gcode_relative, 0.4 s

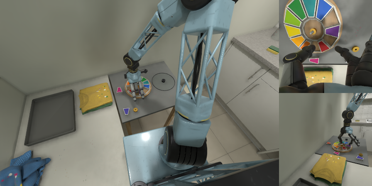R 563 94 91, 0 0 -100, -100 -6 0, 63, tips 0 -45 176, 30 122 159, 0 42 178, -30 123 158. Camera 9 186 824, 55 -13 -83, -23 -97 0

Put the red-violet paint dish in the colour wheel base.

G91 G1 X29.0 Y69.9 Z-2.2 A0.1 B-0.4 C-3.7 S63.0
M100 (ring) 0.0 1.0 -0.5
